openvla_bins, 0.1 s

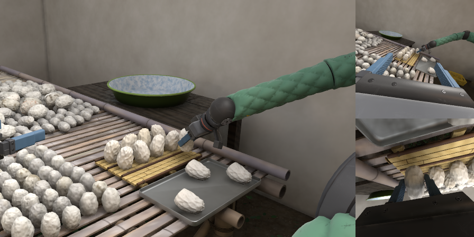R 33 81 1274, -54 50 67, -68 21 -70, 49. L -317 23 693, 43 -21 88, 90 16 -41, 110. Camera 561, 4 -95 -32

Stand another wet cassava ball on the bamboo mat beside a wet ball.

128 128 128 128 128 128 107 128 128 128 128 128 128 255
